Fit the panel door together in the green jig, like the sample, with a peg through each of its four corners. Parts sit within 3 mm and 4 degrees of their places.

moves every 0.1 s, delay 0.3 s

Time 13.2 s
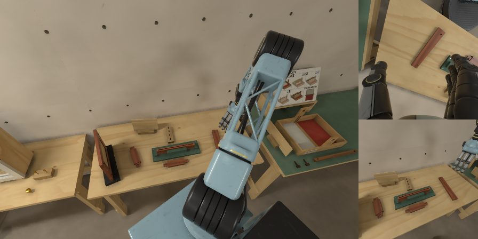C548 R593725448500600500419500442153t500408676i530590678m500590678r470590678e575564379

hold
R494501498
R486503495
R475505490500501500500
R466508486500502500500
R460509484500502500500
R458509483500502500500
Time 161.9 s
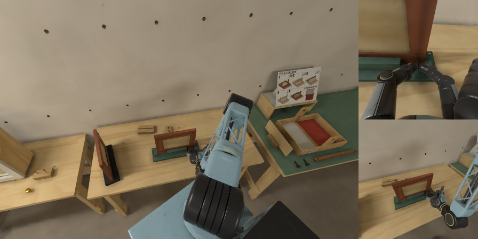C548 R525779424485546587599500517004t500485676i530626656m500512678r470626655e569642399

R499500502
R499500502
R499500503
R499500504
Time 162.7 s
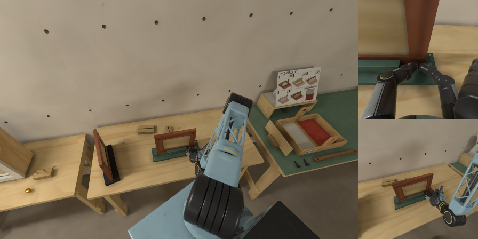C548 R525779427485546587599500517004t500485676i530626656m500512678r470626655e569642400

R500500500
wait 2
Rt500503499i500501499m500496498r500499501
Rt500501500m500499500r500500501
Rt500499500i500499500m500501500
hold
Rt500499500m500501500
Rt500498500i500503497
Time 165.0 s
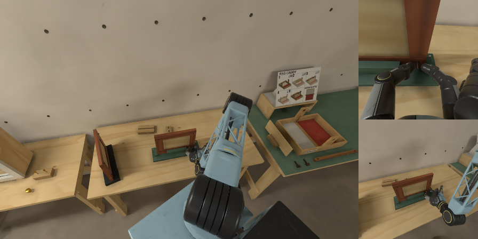C548 R525779427485547587599500517014t500480676i530625657m500517678r470625657e569641400

R500500492
R498500495
R496500497e495502502
R494500497
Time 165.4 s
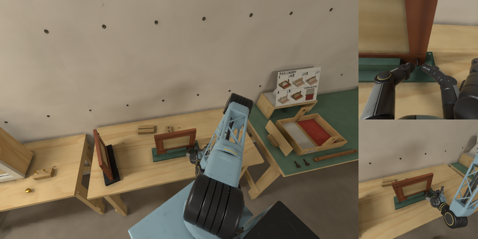C548 R525779424485547587599500517014t500480676i530625657m500517678r470625657e570642399

R494500498
R496499499
R498500499
hold
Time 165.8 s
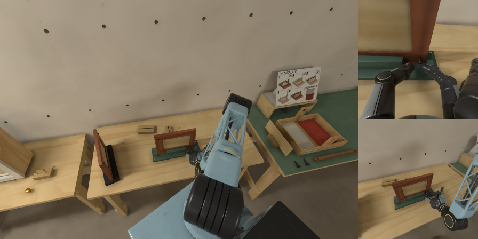C548 R524779422485546587599500517014t500480676i530625657m500517678r470625657e568643400

hold
hold
hold
R499500501
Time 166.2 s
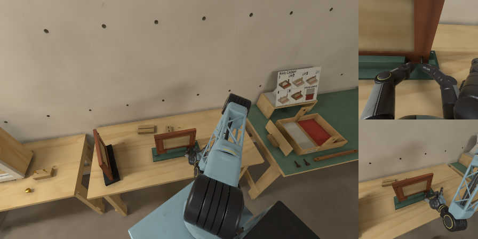C548 R523779422485546587599500517014t500480676i530625657m500517678r470625657e568643400

R498500502
R499500504
R499500504
R499500504
R499500504
R499500505
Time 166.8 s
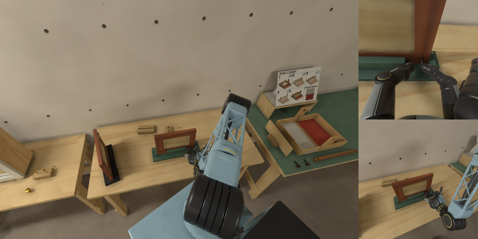C548 R523779423485546587599500517014t500480676i530625657m500517678r470625657e567643400

R499500505
R498500505
R500500500m500501501
R500500499
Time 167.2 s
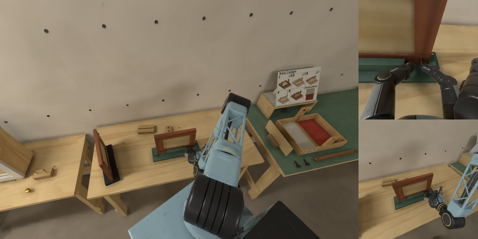C548 R522779425485547587599500517014t500480676i530625657m500517677r470625657e567642400

hold
hold
Rm500500501
hold
